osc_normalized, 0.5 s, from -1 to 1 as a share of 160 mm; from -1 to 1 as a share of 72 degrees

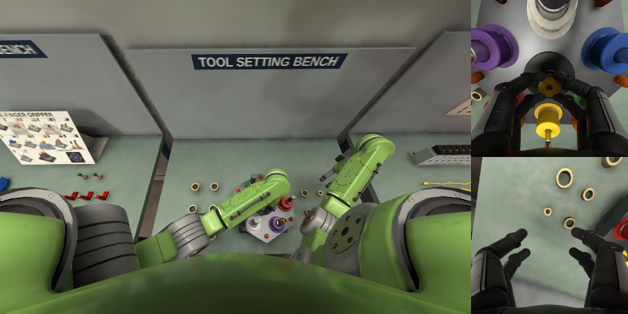R 373 -445 184, 0 0 -100, -50 87 0, 67, tips 18 -41 147, 18 41 147, -18 41 147, -18 -41 147. L 281 -137 117, 0 0 -100, 49 87 0, 10, tips 20 12 145, 18 -14 145, -18 -13 145, -18 13 144. Base. Head 0 60. Camera 99 -3 858, 50 0 -87, 0 -100 0

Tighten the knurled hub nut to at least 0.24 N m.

[0.000, 0.000, 0.000, 0.000, 0.000, 0.000, -0.06, 0.000, 0.000, 0.000, 0.000, 0.000, 0.000, 0.000, 0.000, 0.000, 0.000, 0.000, 0.000, 0.000, -0.002, -0.001, 0.000, 0.001, -0.294, 1.00, 0.002, -0.008, -0.007, 0.000, 0.010, -0.011, 0.000, 0.011, -0.006, 0.000, -0.011, -0.005, 0.000, 0.000, 0.000, 0.000, 0.000]
